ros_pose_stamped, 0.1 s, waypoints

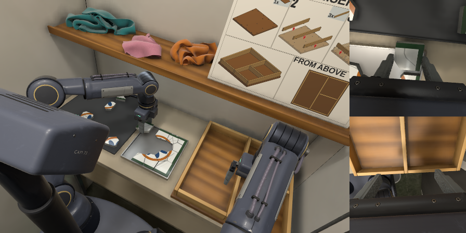R 279 -362 173, 0 0 -100, 0 -100 0, 110. L 454 70 43, 0 1 -100, 100 -1 0, 58. Base. Camera -87 -225 717, 68 21 -70, 41 -91 12
right_pose: {position: {x: 0.2790, y: -0.3619, z: 0.1727}, orientation: {x: 1.000, y: -0.001, z: -0.001, w: 0.000}}
right_gripper: {position: 0.1100}
left_pose: {position: {x: 0.4537, y: 0.0702, z: 0.0426}, orientation: {x: -0.711, y: -0.703, z: -0.001, w: 0.004}}
left_gripper: {position: 0.0575}
base: {forward: 0.0000, left: 0.0000, turn_left: 0.000}

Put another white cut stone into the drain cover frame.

right_pose: {position: {x: 0.2788, y: -0.3617, z: 0.1728}, orientation: {x: 1.000, y: -0.001, z: 0.000, w: 0.000}}
left_pose: {position: {x: 0.4617, y: 0.0440, z: 0.0398}, orientation: {x: -0.713, y: -0.701, z: -0.002, w: 0.000}}
left_gripper: {position: 0.0536}
base: {forward: 0.0005, left: -0.0008, turn_left: 0.000}
